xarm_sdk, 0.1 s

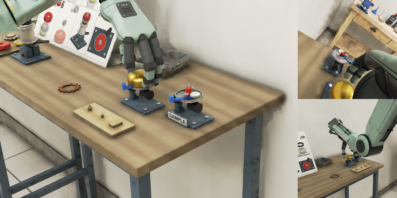R 557 -336 80, 0 0 -100, -40 -92 0, 70, tips 20 11 149, 31 101 149, 8 101 150, -13 48 80. Camera -194 -957 484, 70 56 -43, 61 -79 -5
arm.set_servo_cartesian([557.5, -335.6, 79.9, -180.0, 0.2, -23.8])
arm.set_gripper_position(519)
arm.move_thumb(19.6, 11.3, 148.5)
arm.move_index(30.9, 100.7, 149.5)
arm.move_middle(8.0, 100.8, 149.7)
arm.move_ring(-13.3, 48.2, 79.6)

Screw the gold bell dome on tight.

arm.set_servo_cartesian([557.6, -336.1, 79.3, -179.9, 0.0, -15.3])
arm.set_gripper_position(523)
arm.move_thumb(19.6, 11.0, 148.5)
arm.move_index(30.6, 100.2, 149.4)
arm.move_middle(8.0, 101.0, 149.8)
arm.move_ring(-13.3, 48.2, 78.9)
